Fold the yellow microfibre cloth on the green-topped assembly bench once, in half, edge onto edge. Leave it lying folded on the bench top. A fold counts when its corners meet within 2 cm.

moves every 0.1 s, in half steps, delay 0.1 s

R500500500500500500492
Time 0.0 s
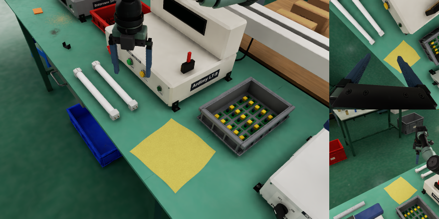C549 R482619389500600500599500488080e555560406

R514502482500504500500
R533506453501512502491
R547510431501520502500
R554512422501522502491
R556514421501522502500
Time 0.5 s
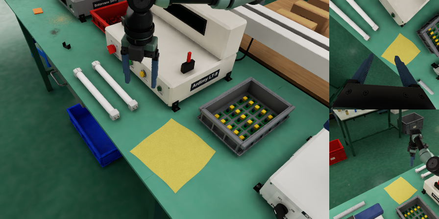C549 R490621378499600501597501477056e559558405

R556514418501522502490e527474483
R556514418501522502500e522472481
R556514418500524504489e515474484
R556516418500524504500
R557518420501526502492
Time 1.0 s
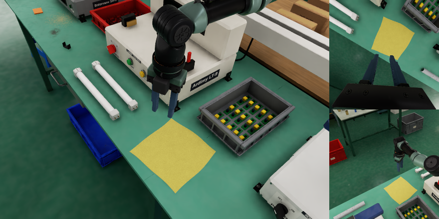C549 R506625355497600502590504457033e566551401

R554520422501528502500
R551522425499532503500
R546526434499530503500
R537534447499522503500
R523528465498514501500
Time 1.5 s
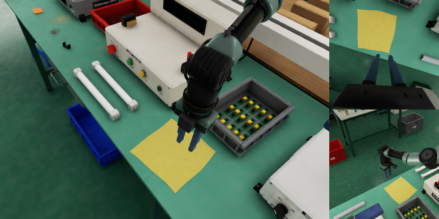C549 R520631336495600505575507435025e560545395

R511512486
hold
hold
hold
R500504500
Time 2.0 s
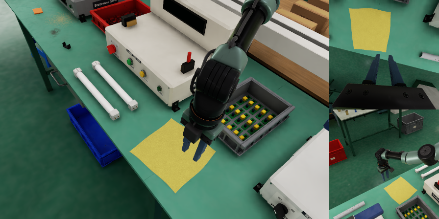C549 R522634333495600504573507432025e555544394

R500514500e498510496
R498528501e499526498
R500538500e495536498
R499542498e491536500
R499540498e495536498
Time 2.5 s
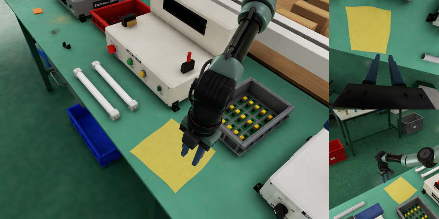C549 R522641333495600504573507432025e555549394

R500538500e499538498
R500536500e502538499
R501538502e500538500
R502536499e500536500
R500538500e499536498
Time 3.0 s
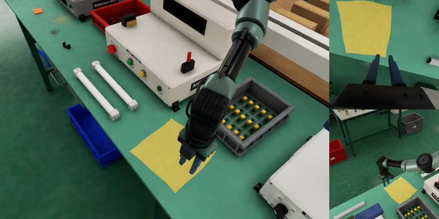C549 R522652333495600504573507432025e554559394

R500536500e502536499
R500534500e502536499
R500534500e500536500
R500534500e500536500
R500534500e499536498
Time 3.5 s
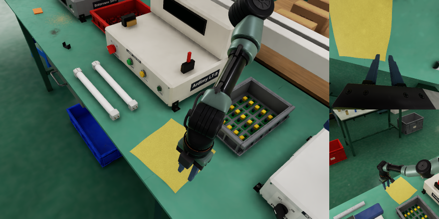C549 R522662333495600504573507432025e554569394

R500534500e499536498
R500530500e504534498
R500522500e510532498
hold
hold
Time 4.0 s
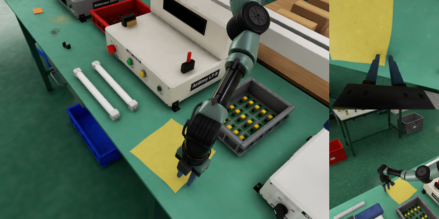C549 R522670333495600504573507432025e555579393

hold
hold
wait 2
R499506503
R498510505502500499500
R497510504
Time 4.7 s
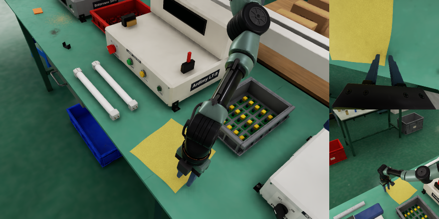C549 R522670333495600504573507432025e555579394

R498510501
R501510502
R500510500
R500510500
R500510500
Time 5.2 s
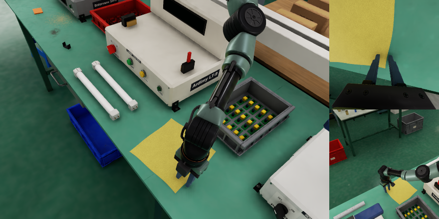C549 R522673333495600505573507432025e552580394

R500512500
R500500500
hold
hold
hold
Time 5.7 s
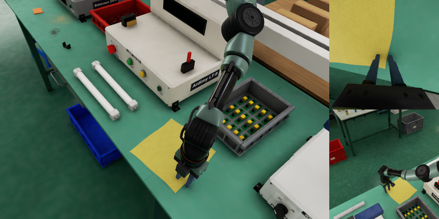C549 R521673333495600505573507432025e552580394

hold
hold
R498502501
R495502504
R491502509
R490502511501500502500
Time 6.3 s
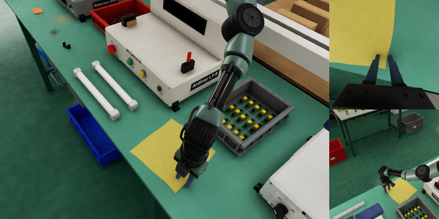C549 R521673333496600505573507432025e552580394

R490496511
R490490511
R494486507
R494486505
R494486505
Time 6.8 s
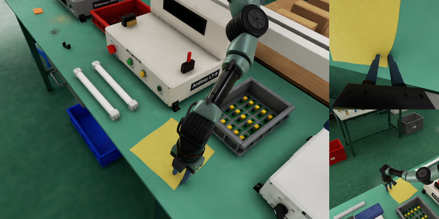C549 R519671336495600505573507432025e556581395

R494486505
R493488508
R491490509
R489494510
R489498510
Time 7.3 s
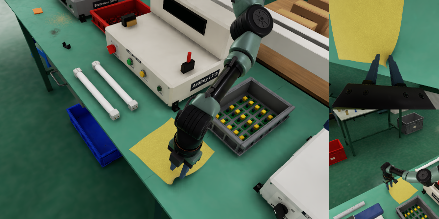C549 R517668338495600505573507432025e558581395

R490500511
R491502509
R494508505
R495516504
R499520503
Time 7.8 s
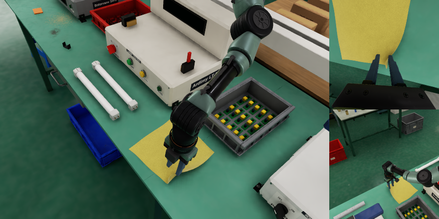C549 R514668340495600505573507432025e559582396

R502518499500500500495
R501510497
R501504497500500500492
R503500496
R505498496500500500493
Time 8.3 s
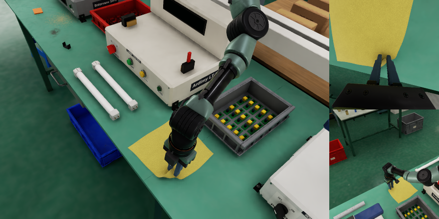C549 R514672340495600506573507432013e556583396

R505500496500500500493
R505500496500500500495
R504500494
R504500494
R503500496
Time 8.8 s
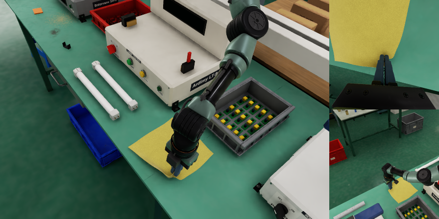C549 R515672339495600506573508432002e556583396

R502500499
hold
hold
R486474502503498501500
R474448506507496501500
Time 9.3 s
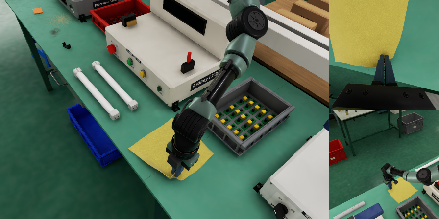C549 R516671339495600506573508432002e556583396

R474442510511494499500
R476446514511492499500e499476485
R481450516509492500500
R487456519510492502500
R493460528512492501500
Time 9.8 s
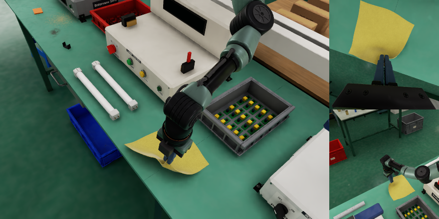C549 R509656342494599513577513438002e557577393

R497464532512490501500
R504468538512490501500
R511474541510490502500
R508484527507494501500
hold
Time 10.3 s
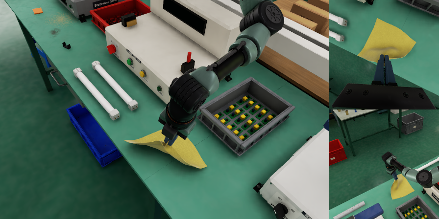C549 R510647351491597522582520446002e564578394

hold
hold
hold
hold
hold
hold
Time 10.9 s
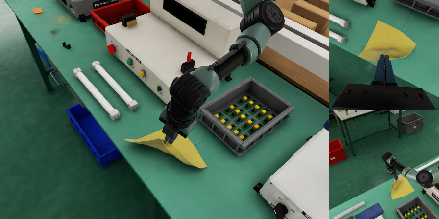C549 R510647352491597523582520446002e564578394

R515502517508498494500
R531502532516496486500
R532502536517494485500
R526502536516492488500
R518498538515492491500e506500504
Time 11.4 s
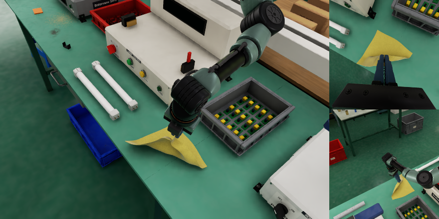C549 R515648358498595533585518451002e564579395

R511492541516490492500e509500505
R500482551516486497500e517504508
R488476559515486499500e526500508
R474474558512486501500e525490501
R464476555510486502500e516492501
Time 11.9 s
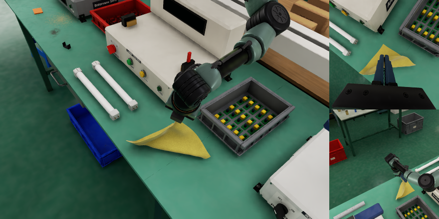C549 R515644372498589545591521464002e569579397

R453480551509488505500e505506506
R446482550507490506500
R437484550505490506500
R435488546505492506500
R457492527
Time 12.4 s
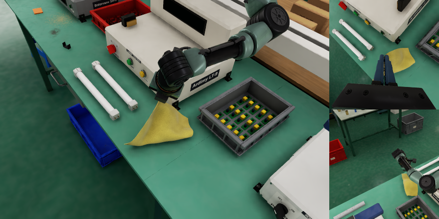C549 R500638386489586550593526475002e569581398

R486496507501498502500
R500500500
hold
hold
hold
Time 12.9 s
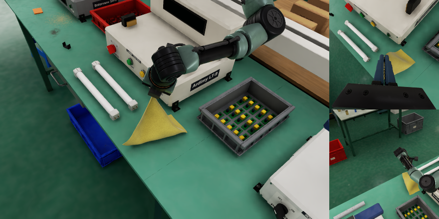C549 R497638388487586550593528476002e567582398

R500500500
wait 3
R517492474501498497500
R533484447504496494500
R533486443504494494500
R524492451502492495500e494474483
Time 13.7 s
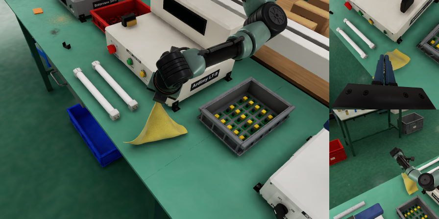C549 R502636381489585552594526479002e567580396

R511498462497492495500
R500506471495490498500
R491516476491488500500
R488524475489486501500
R485530474489486501500
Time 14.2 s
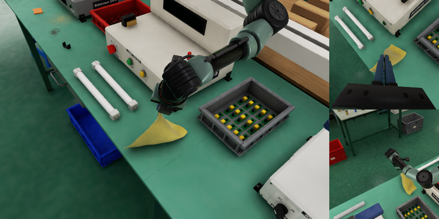C549 R503637372486587547597522487002e565576394

R484532470487486501500
R481536465487488501500
R480542458487488500500
R478548453485488501500
R478548453485490501500
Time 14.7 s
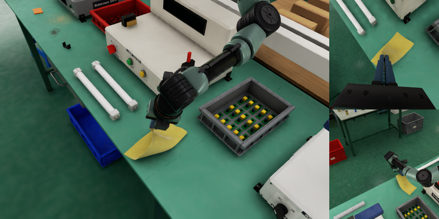C549 R498648362481592535597522496002e562579394

R486530471489494501500
R496508491496498500500
hold
hold
hold
R492500535506498495500e505502502
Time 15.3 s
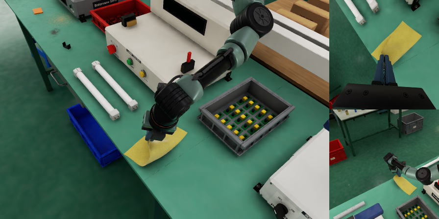C549 R495653357480594528598522498002e557579394

R486498569511496490500e510508506
R482498570511496490500
R480502556509498491500
R480510538506498490500
R480520523503500492500
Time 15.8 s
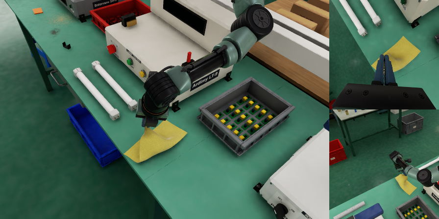C549 R491653370485593535599515502002e558582395

R476540511501500493500
R475556503499500494500
R474554497498500492500
R473544495498502492500
R473532495498502490500
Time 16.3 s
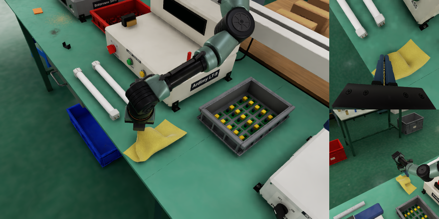C549 R485664373493593536600507502002e546583396

R475522494494502487500
R475516494491504485500
R477512493491504485500
R485506496
R495500498498500496500
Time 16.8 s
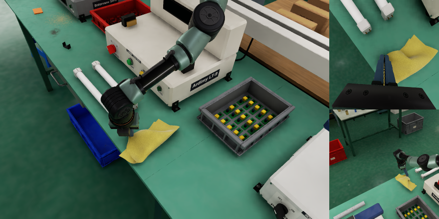C549 R478670372506595532600495499002e527581397

hold
hold
R518488478501498506500
R535474457502498510500
R538466458503498512500
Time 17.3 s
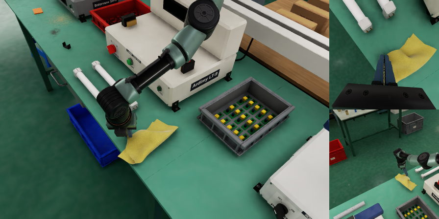C549 R479669370505595531600495499002e528580396

R530464470505496511500
R521458488507496510500e546488485
R519452507510498511500
R530448526513500509500
R538444539515502508500
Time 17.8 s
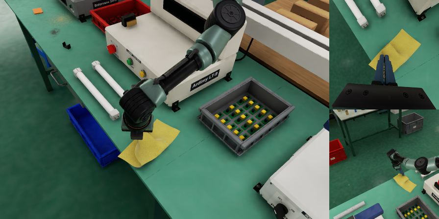C549 R487658364494593536600506502002e542578392

R539450541517504508500
R534462535515504504500
R528470527512506503500
R523476520510508502500
R518484516509508500500
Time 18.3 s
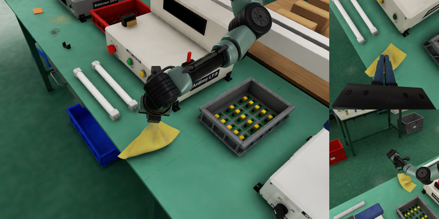C549 R496646373490587547599512500002e557580394

R515488513508506498500
R510494506504504500500
Re505494496
hold
hold
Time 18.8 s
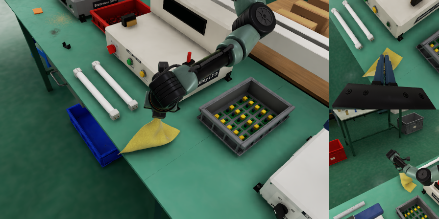C549 R500643376492585552599512496002e559579394

hold
hold
R492510488496502500500
R483518477490502498500
R479520474488502497500
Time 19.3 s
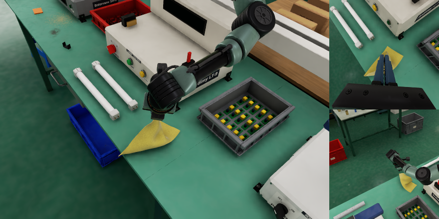C549 R498645374493586551599512495002e558579393

R477522475486504498500
R480524476486504498500
R480524476488504497500
R479524479488504497500
R480524481488504497500
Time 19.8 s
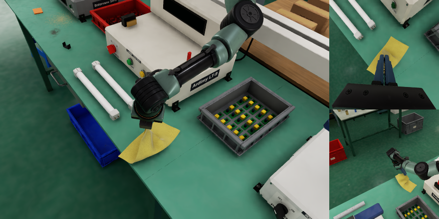C549 R493651368497591540599508490002e550577392

R480528481488504497500
R482530480487504495500
R482532484486502493500
R480536485486500493500
R481540487486498493500
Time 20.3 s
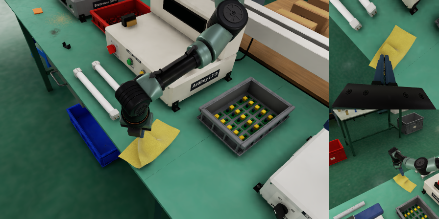C549 R487659363502596529599502487002e541577392

R481538489488498493500
R490522494491498495500
R497506499
hold
R500500500
